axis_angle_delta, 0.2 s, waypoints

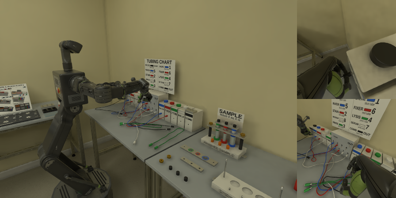R 423 -376 1068, -11 43 -90, 97 26 0, 17, tips 17 24 106, 17 69 108, 6 43 74, -10 40 66, -21 39 60. L 643 281 896, 39 -31 -87, 2 -94 34, 1, tips 17 -34 106, 18 -57 109, 6 -45 63, -10 -43 56, -22 -42 51. Base. Camera -274 -1339 1445, 60 75 -28, 78 -62 -1

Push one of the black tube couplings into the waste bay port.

right position: 0.0 0.0 0.0; rotation: 0.75 0.64 -0.18 0.1; thumb: 0.0 -0.1 0.0; index: 0.0 0.0 0.0; middle: 0.0 0.0 -0.1; ring: 0.0 0.0 0.0; little: 0.0 0.0 0.0
left position: 0.5 -0.1 0.3; rotation: -0.30 -0.91 -0.29 0.2; gripper: 0.0; thumb: 0.3 -1.6 -0.8; index: 0.4 1.8 -1.3; middle: 0.0 0.0 0.0; ring: 0.0 0.0 0.0; little: 0.1 0.1 0.1
base: 0.0 0.0 0.0
